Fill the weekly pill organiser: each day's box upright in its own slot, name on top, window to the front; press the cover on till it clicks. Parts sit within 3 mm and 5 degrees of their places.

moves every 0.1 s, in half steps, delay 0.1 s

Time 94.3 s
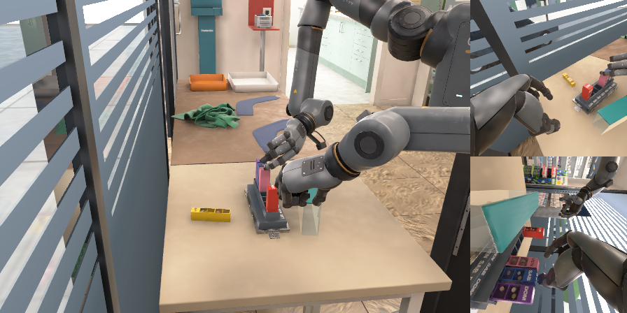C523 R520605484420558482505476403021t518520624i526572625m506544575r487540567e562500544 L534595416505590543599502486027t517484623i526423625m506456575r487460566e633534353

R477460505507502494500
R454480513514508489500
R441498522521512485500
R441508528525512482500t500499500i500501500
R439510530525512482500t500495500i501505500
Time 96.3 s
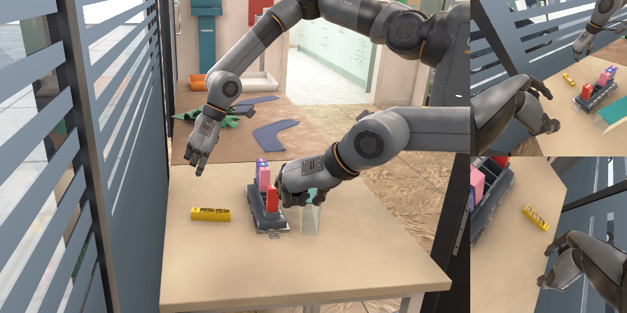C523 R477613494485592536470530409028t517516624i526577625m506544575r487540567e549513536 L534595416505590543599502486027t517484623i526423625m506456575r487460566e633534353

R490508463489514472500
R493502459484510473500
R498502457482508473500
R500502455482508473500
R500506455482508473500
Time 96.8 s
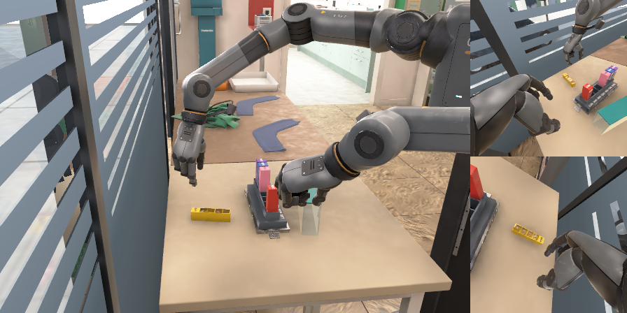C523 R476614484511596526468528409028t517516624i526577625m506544575r487540567e544526532 L534595416505590543599502486027t517484623i526423625m506456575r487460566e633534353

R500510457480508474500 L500500500
R497514462478506476500
R495518468476504477500
R494522473476502477500
R494526475477502479500
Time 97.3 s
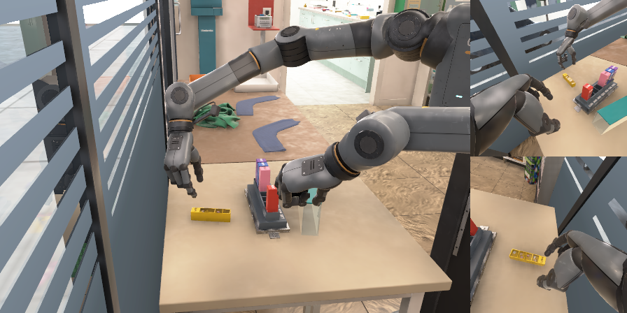C523 R476617472536593506469518407028t517516624i526577625m506544575r487540567e540540523 L534595416505590543599502486027t517484623i526423625m506456575r487460566e632534353

R495528479480502482500
R496524484482502486500
R498516490488502491500
R499508494495502495500
hold
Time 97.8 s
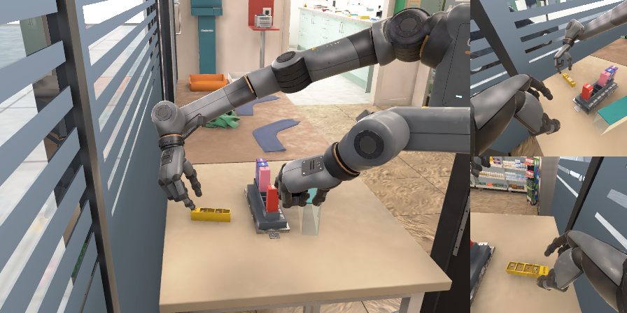C523 R476623467550586488469505405028t517516624i526577625m506544575r487540567e537553508 L533595416505590543599502486027t517484623i526423625m506456575r487460566e632534353

R500500498500500500500
R500500500
hold
hold
R498504500
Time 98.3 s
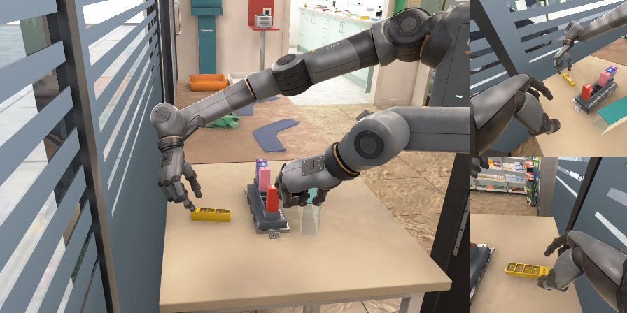C523 R476624466551585488468505405028t517516624i526577625m506544575r487540567e537554506 L534595416505590543599502486027t517484623i526423625m506456575r487460566e632534353

R498508500
R500510500
R500512500
R500512500
R500510500
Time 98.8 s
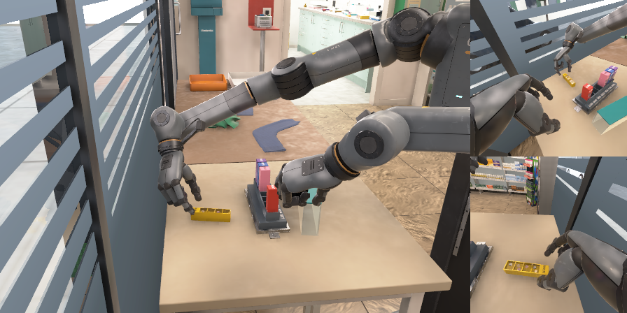C523 R475627466551585488468505405028t517516624i526577625m506544575r487540567e537556502 L534595416505590543599502486027t517484623i526423625m506456575r487460566e632534353

R500510500
R500510500
R500510500
R502510500e500508473
R501510496e501508479
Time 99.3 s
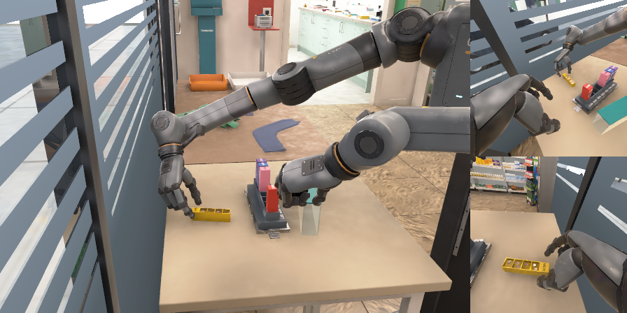C523 R475629466551585488468505405028t517516624i526577625m506544575r487540567e537558496 L534595416505590543599502486027t517484623i526423625m506456575r487460566e632534353

R503510495500498500500
R502510500e503504503
R500510502e504500516
R501512504500502500500e502494516
R499512506
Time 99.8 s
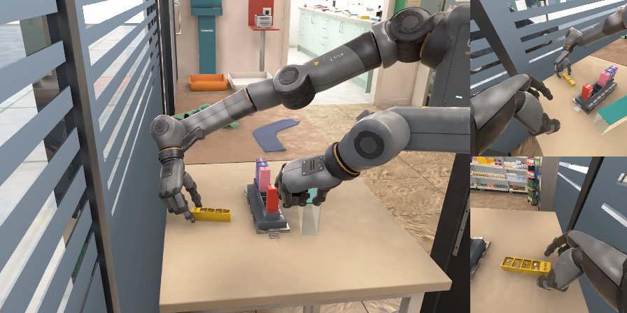C523 R476632466551585488469505405028t517516624i526577625m506544575r487540567e538559496 L534595416505590543599502486027t517484623i526423625m506456575r487460566e633534353

hold
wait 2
Rt500503500i500499500
Rt500508500i500495500
hold
Rt500506500i500494500
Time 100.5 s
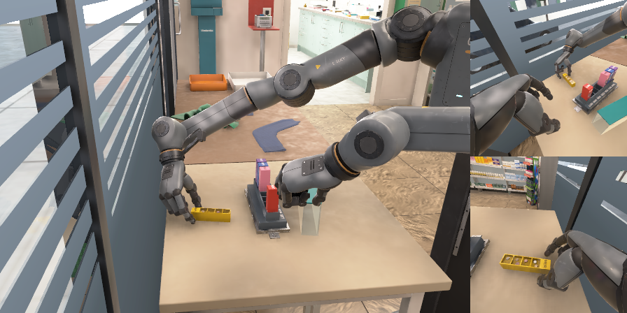C523 R476633466550586488468505405022t517521624i526574625m506544575r487540567e538559497 L534595416505590543599502486027t517484623i526423625m506456575r487460566e632534353

Rt500506500i500494500
Rt500505500i500494500
Rt500505500i500494500
Rt500506500i500494500
Rt500506500i500494500
